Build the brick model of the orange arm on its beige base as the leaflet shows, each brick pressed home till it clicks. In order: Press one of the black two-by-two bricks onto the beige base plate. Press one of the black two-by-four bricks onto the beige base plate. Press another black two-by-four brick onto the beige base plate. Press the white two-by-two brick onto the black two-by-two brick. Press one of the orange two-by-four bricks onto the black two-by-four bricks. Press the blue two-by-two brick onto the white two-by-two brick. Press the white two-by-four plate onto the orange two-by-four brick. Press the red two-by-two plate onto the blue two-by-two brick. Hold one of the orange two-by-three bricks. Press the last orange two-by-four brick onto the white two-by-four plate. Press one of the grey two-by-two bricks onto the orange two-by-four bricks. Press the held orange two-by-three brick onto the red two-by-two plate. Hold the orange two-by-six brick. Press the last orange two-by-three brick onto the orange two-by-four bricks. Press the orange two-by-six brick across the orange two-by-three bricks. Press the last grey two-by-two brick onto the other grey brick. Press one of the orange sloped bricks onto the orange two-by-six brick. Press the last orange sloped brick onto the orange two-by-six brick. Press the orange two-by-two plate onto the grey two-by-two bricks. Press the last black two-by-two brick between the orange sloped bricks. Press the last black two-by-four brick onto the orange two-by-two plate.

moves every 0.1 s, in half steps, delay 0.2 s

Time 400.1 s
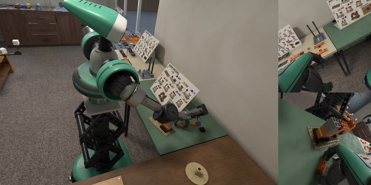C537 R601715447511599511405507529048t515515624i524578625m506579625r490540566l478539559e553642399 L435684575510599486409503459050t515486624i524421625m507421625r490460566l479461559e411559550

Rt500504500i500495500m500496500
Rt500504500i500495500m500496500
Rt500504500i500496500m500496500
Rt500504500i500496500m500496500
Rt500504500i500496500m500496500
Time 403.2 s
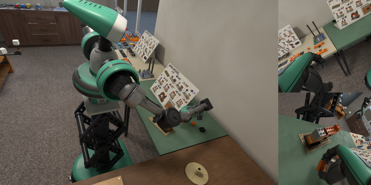C537 R602697445513599508413508548026t515526624i523567625m506567625r489543556l478542551e552639384 L435684575510599486409503459050t515486624i524421625m507421625r490460566l479461559e411559550

R484466493500536502500
R484472493500536502500
R483478496500536502500
R481482496500534502500e482492453
R479482496500534502500
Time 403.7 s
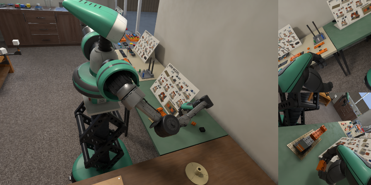C537 R598687443514599503436507577026t515526624i523567625m506567625r489543556l478542551e547639371 L435684575510599486409503459050t515486624i524421625m507421625r490460566l479461559e411559550

R477482497500536502500
R477480499502536502500
R477482499502536502500
R477484499502534502500
R479484496500534500500
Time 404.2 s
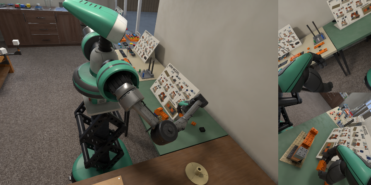C537 R593682442514599499462506592026t515526624i523567625m506567625r489543556l478542551e542636359 L435684575510599486409503459050t515486624i524421625m507421625r490460566l479461559e411559550

R479486498500536500500
R480488500502536502500
R480490502502534502500
R480492502500534502500
R478496505500536500500
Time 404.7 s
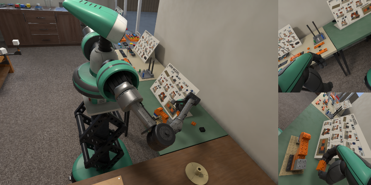C537 R587678442512599496495505600026t515526624i523567625m506567625r489543556l478542551e537631351 L435684575510599486409503459050t515486624i524421625m507421625r490460566l479461559e411559550

R477500505500536500500
R477504507500536500500
R477504507500536500500
R477502507500534500500
R477500507500534500500
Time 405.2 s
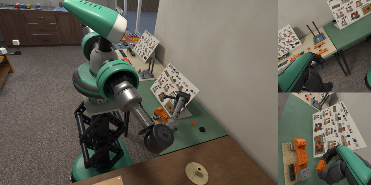C537 R581678443510599492531505595025t515526624i523567625m506567625r489543556l478542551e534628347 L434684575510599486409503459050t515486624i524421625m507421625r490460566l479461559e411559550

R477500507500536500500
R477502505500536500500
R477502505500536500500
R477502507500536500500
R479504507500534500500
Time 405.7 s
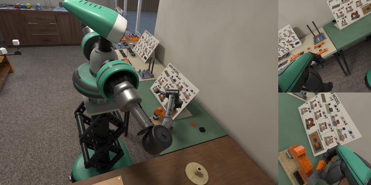C537 R574679444506599489560505580025t515526624i523567625m506567625r489543556l478542551e533631348 L435684575510599486409503459050t515486624i524421625m507421625r490460566l479461559e411559550

R481508506500530500500
R485512505500524500500
R487516505498518500500
R490516502498512500500
R494516501500508500500
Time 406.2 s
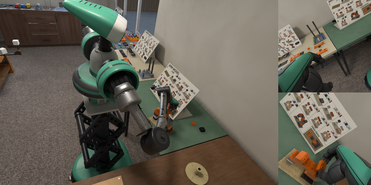C537 R570681446504599489578504563025t515526624i523567625m506567625r489543556l478542551e533639352 L435684575510599486409503459050t515486624i524421625m507421625r490460566l479461559e411559550

R498514500500504500500
R498510500
R500504502
R500502502
R500500500
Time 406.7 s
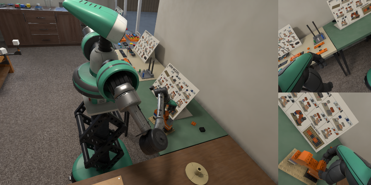C537 R569685446503599488581505559025t515526624i523567625m506567625r489543556l478542551e532641353 L435684575510599486409503459050t515486624i524421625m507421625r490460566l479461559e411559550

hold
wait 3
R500502500
R500504500
R500504498
R500504500
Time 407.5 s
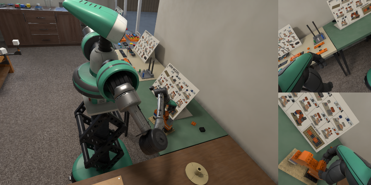C537 R569685446503599488581505559025t515526624i523567625m506567625r489543556l478542551e532641353 L435684575510599486409503459050t515486624i524421625m507421625r490460566l479461559e411559550

R500504500
R500504500
R500504500
R500504500
R500504500
